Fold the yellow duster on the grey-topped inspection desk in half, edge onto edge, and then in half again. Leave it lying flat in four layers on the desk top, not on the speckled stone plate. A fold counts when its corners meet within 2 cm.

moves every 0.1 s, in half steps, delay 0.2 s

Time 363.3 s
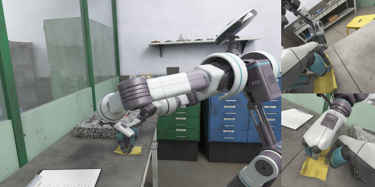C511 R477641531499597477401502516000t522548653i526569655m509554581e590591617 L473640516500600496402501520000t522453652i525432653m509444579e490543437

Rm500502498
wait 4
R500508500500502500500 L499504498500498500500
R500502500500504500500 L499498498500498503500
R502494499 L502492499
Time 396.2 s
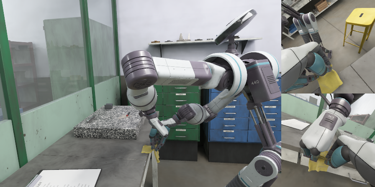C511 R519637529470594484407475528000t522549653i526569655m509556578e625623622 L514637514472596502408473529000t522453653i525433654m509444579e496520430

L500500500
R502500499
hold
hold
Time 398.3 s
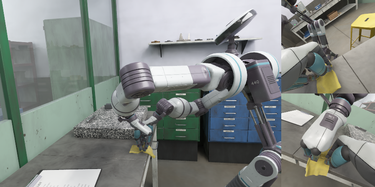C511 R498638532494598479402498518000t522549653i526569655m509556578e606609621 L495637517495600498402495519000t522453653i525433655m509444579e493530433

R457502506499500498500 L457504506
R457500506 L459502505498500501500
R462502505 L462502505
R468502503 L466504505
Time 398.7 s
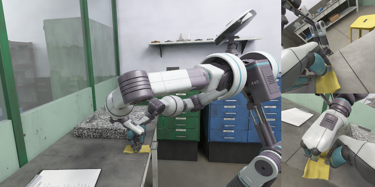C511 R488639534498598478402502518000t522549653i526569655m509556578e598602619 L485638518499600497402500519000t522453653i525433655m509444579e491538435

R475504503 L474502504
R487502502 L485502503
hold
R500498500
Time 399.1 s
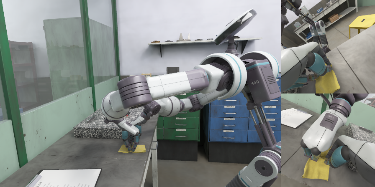C511 R482640535498598478402502518000t522549653i526569655m509556578e596601617 L479639519499600497402500519000t522453653i525433655m509444579e491542436

hold
hold
hold
hold
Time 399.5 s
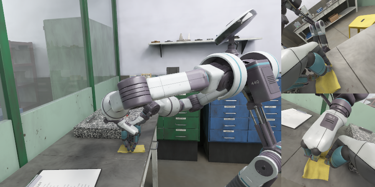C511 R481639535498598478402502518000t522549653i526569655m509556578e596601617 L478639519499600496402500519000t522453653i525433655m509444579e491542436

hold
R500502500 L500504500
R500504500 L499510498
L499514498
R500504500 L500512500
L500508500
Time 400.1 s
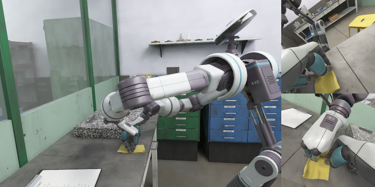C511 R481640535498598478402502518000t522549653i526569655m509556578e596601617 L478640519499600496402500519000t522453653i525433655m509444579e490543437

L500508500
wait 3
Lt500498499i500502499m500501504
Lt500510500i498489500m500500507
Lt499517501i497481501m500501512
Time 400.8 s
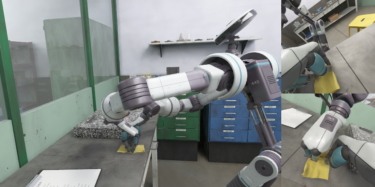C511 R482640535498598478402502518000t522549653i526569655m509556578e596601617 L478640519499600496402500519000t522453653i525433654m509444579e490543437

L500508500t500519501i497479501m500500508
Lt500517501i498482500m499499504
Lt500512500i498487500m499500502
Lt500509500i499490500
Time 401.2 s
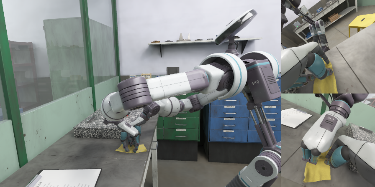C511 R482640535498598478402502518000t522549653i526569655m509556578e596601617 L479640519499600496402500519016t521467653i523417654m509445590e490543437

hold
Lt500497501i499498501m500501501
Lt500491500i500504500m500501498
Lt501487499i501509499m500500496
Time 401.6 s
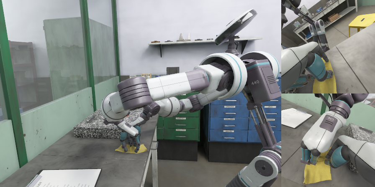C511 R482640535498598478402502518000t522549653i526569655m509556578e596601617 L479640519499600496402499519022t521471652i522412654m508445592e490543437

Lt501489498i501509499m500500496
Lt501493499i501507499m500500496
Lt500498500i500502500m500500496
Lt499501501i499499501m500500496
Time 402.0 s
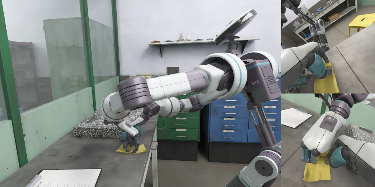C511 R482640535498598478402502518000t522549653i526569655m509556578e596601617 L479640519499600496402500519005t522459651i523420653m508446587e490543437

Lt499503501i499497501m500500496
Lm500499498
Lt499503501m500500501
Li499496501m500500503
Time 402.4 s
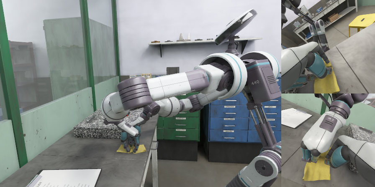C511 R482640535498598478402502518000t522549653i526569655m509556578e596601617 L479640519499600496402500519005t522459651i523421653m508446583e490543437

Lt499503501m500500504
Lt499504501m500500504
Lm500500504
Li500497501m500500504
hold
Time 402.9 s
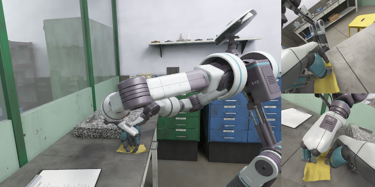C511 R482640535498598478402502518000t522549653i526569655m509556578e596601617 L479640519499600496402500519007t522460652i523419654m508446587e490543437

Lt500503501
Lt500507501i499495501m500500502
Lt499513501i498490501m500500502
Lt500516501i498488501m500500503
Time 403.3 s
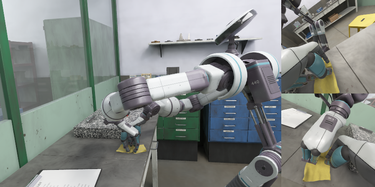C511 R482640535498598478402502518000t522549653i526569655m509556578e596601617 L479640519499600496402500519009t522461652i523418654m508446590e490543437

Lt500515500i499489500
Lt500512500i499491500m500500501
Lt500510500i499491500
Lt500509501i499491501
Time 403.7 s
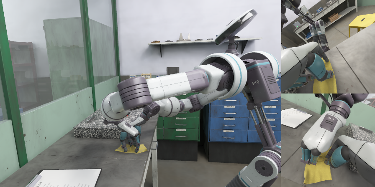C511 R482640535498598478402502518000t522549653i526569655m509556578e596601617 L479640519499600496402500519026t521475652i522410654m509446593e490543437

Lt500508501i499490501
Lt500508501
Li498490501
Li498490501
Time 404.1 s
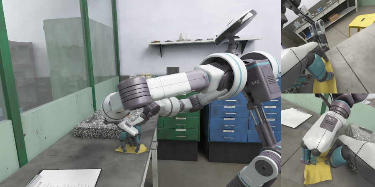C511 R482640535498598478402502518000t522549653i526569655m509556578e596601617 L479640519499600496402500519031t521479653i522408654m509446593e490543437

hold
Li499490500
Lt500504501i499491500
hold
Lt500501500i500497500
Lt500496500i501504500m500500498
Lt500493499i501507500m500501496
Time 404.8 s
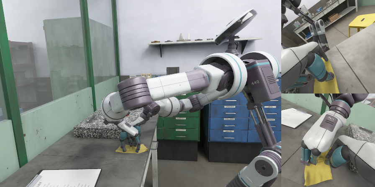C511 R482640535498598478402502518000t522549653i526569655m509556578e596601617 L478640519499600497402499519034t522480654i521406654m509446593e490543437

Lt500493499
Lm500500496
Li500503500m500500496
Li500502500m500500496
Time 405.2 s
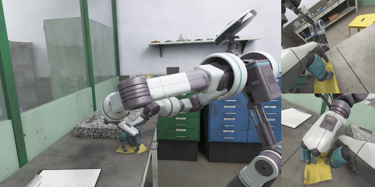C511 R482640535498598478402502518000t522549653i526569655m509556578e596601617 L479640519499600496402500519025t522474653i522411654m509447589e490543437

Li500501500m500499498
Lt500500501m500499500
Lm500499502
L499502498i500499500m500500503
L499494498t500501500i500498500
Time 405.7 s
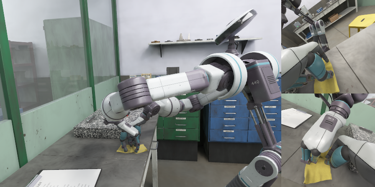C511 R482640535498598478402502518000t522549653i526569655m509556578e596601617 L479640519499600496402500519024t522473653i522412654m509445586e490543437

L498486501m500500503
L498482501m500500503
L500486500
Lt500501500m500500503
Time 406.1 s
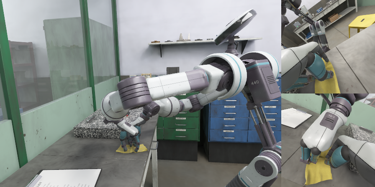C511 R481640535498598478402502518000t522549653i526569655m509556578e596601617 L478638519499600496402500519025t522474653i522410654m509446590e491541436

hold
Lm500500502
L503500500t500498500i500501500
L507498500500496500500t500495500i500504500
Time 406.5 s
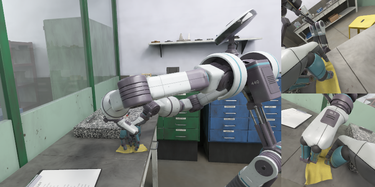C511 R481640535498598478402502518000t522549653i526569655m509556578e596601617 L478637519499600496402500519026t522474653i522410654m509446592e491541436

L512496499500492500500t500491500i501508500
L516496498500488500500t499496500i500505500
L516498498500486500500t499497500i500504500
L512502499500488500500t500497500i500503500
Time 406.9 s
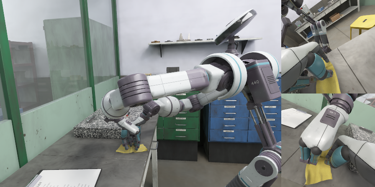C511 R481640535498598478402502518000t522549653i526569655m509556578e596601617 L481637519499600496401499514016t522467653i523416654m509446593e491538435

L507504500t500501500i500499500
Lt501500500i500499500m500500499
Lt500499500i500501500m500499500
Lt500499500i500501500m499500500
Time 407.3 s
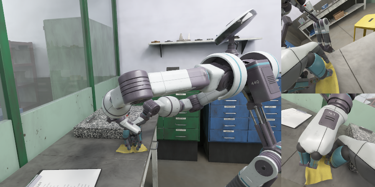C511 R481640535498598478402502518000t522549653i526569655m509556578e596601617 L482637519499600496400499509015t522467653i523417654m509446592e492536434

Lm500500499
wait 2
L498506501499494496500m500500499
L497512502500488493500
L497516502498488494500t500501500i500499500m500500501
L496516501499492496500m500500502
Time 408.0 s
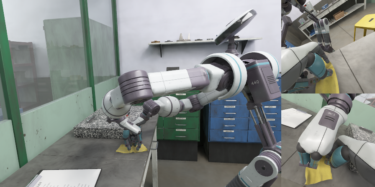C511 R481640535498598478402502518000t522549653i526569655m509556578e596601617 L482637519500600496400500508014t522466653i523418654m509446591e492537435

L498514501t500501500
L500510500
L502512499
Lt500502500
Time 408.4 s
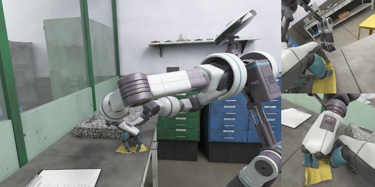C511 R481640535498598478402502518000t522549653i526569655m509556578e596601617 L482640519504600496400504502014t522466653i523417654m509446593e491539435

L499514498
hold
Lt500501501m500500499
Lm500500498
Lt500500501i500501500
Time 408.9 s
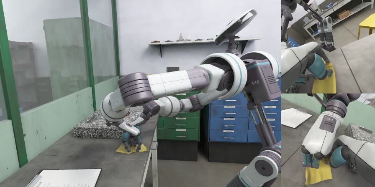C511 R482640535498598478402502518000t522549653i526569655m509556578e596601617 L482640519503600496400503502014t522466652i523417655m509446593e491539435

Lt500496500i500505499m500500497
Lt500492498i501509498m500500496
Lt500490498i501510498m500500496
L500512500m500500496
L497510500499502498500t501496500i501504499m500500496
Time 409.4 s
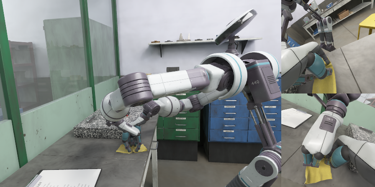C511 R482640535498598478402502518000t522549653i526569655m509556578e596601617 L482641519503600496400503502003t522458651i524425653m509445588e491539435

L497508500499504498500t501498500i501503499m500500496
L497508500500506500500t500498500m500500496
L497508500500508500500i500502500m500500496
L494506499500508500500i500502500m500500497
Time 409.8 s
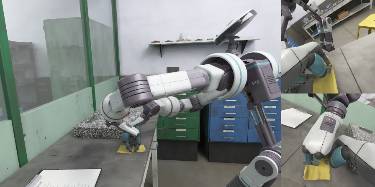C511 R482640535498598478402502518000t522549653i526569655m509556578e596601617 L481641519503600496400503504000t522453650i525429652m509445583e491540436

L494506499500508500500t500499501m500499497
L494506499500508500500i500503500
L494506499501508502500
L494508499501508502500t500499500i500504499
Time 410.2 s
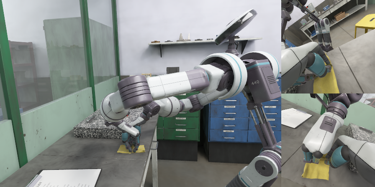C511 R482640535498598478402502518000t522549653i526569655m509556578e596601617 L480641519502600496400503508000t522451650i525429652m509445579e491541436

L494508499500508503500t501498500i501505499
hold
L496508498500504500500
Lt501497499i501506498
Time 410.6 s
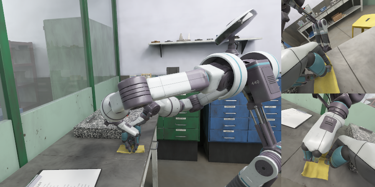C511 R482640535498598478402502518000t522549653i526569655m509556578e596601617 L480641519501600496401501514000t522451651i525430653m509444578e491542436

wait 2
R498500501 L497502500
R498498501e496492505 L497496500
R500492500e494482509 L500488500500502503500t500496499
R502486499e491474514 L502480499
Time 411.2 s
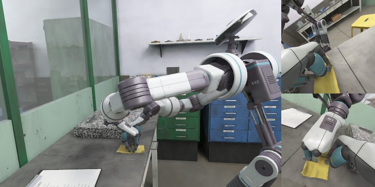C511 R482640535498598478402502518000t522549653i526569655m509556578e596601617 L479641519501600496401502515000t522451651i525430653m509444578e490543437

R506480498e490468517 L503472498501504504500
R510480497e490470517 L506474498
R506484498e494478512 L504482499
L502494499
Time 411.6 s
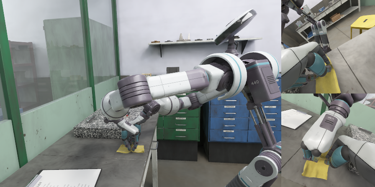C511 R482637534498598478402502518000t522549653i526569655m509556578e594595620 L480636519499600496401499517000t522451651i525430653m509444578e491539435

hold
hold
R500496500 L502498499500502500500
R509484499 L509484499
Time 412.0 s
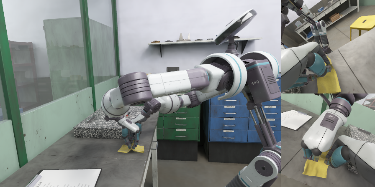C511 R483636534498598478402502518000t522549653i526569655m509556578e594594621 L480635519499600496401499517000t522451651i525430653m509444578e491538435

R516470496 L515470497500504500500
R525460494 L524460492
R531456492 L533458491
R539456489500500497500e498472521 L539454489500500497500
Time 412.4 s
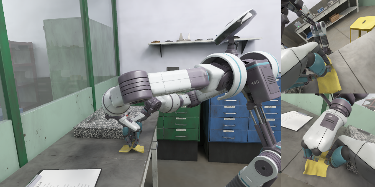C511 R485632533498598478402502518000t522549653i526569655m509556578e594593622 L482631518499600497402499519000t522451651i525430653m509444578e492534434

R545458487499500496500e491446531 L543454488499500496500
R548460488499500491500e492446530 L548456488499500491500
R551464488497500490500e496466518 L549460487497500490500
R549470487498500487500e497482510 L548468488498500487500e512478489
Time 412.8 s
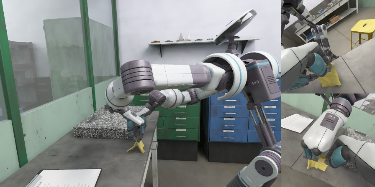C511 R493623531499597478402503518000t522549653i526569655m509556578e593585627 L490621516500600496402500519000t522451651i525430653m509444578e495523431

R543478488498500487500e494470512 L543476488497500485500
R531490492498498487500e491462511 L531484492497500485500
R519496496498498487500e491462511 L521492495497500490500
R509500499e494480505 L510500497500500493500
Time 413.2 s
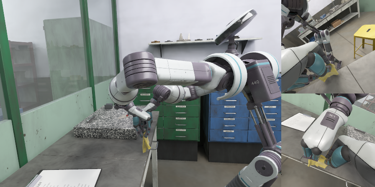C511 R502617529506597476402510518000t522549653i526569655m509556578e593582629 L499616514507600495402508519000t522451651i525430653m509444578e497520429

Re497492502
hold
hold
R500500500
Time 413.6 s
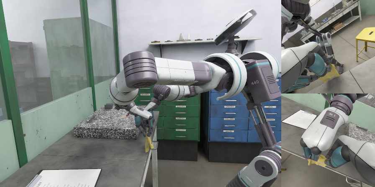C511 R505617528511596475403516518000t522549653i526569655m509556578e592577631 L502615513512599494403513519000t522451651i525430653m509444578e497520429

hold
hold
hold
hold
